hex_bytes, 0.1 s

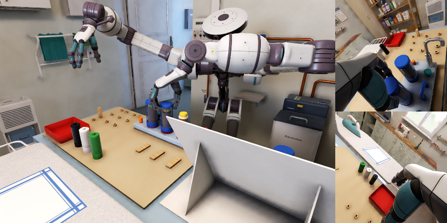R -381 151 1001, 0 100 0, -38 0 -92, 119, tips 21 -13 152, 30 130 154, 6 130 154. L -12 318 827, 0 100 0, 99 0 14, 48, tips 21 -23 153, 31 -92 154, 6 -90 154. Base. Camera 479, -1 38 92, 100 2 0

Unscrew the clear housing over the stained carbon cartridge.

80080080080080080000080080080080080080080080080080A80080D7FF80B6B5B9E8008008007FB8157FC7FE819803800800800
